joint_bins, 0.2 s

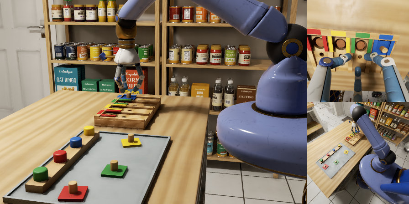R joints 2 54 -42 76 37 63 67, 562 -255 95, 0 -2 -100, -43 -90 1, 36, tips 0 -26 147, 22 13 147, -22 13 147. Torso joints 528. Base. Camera 227 916 384, 19 -94 -27, -98 -20 0

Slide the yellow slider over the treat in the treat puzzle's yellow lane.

105 111 129 162 124 112 125 65 128 128 128 128 128 128 128 128 128 128 128 128 128
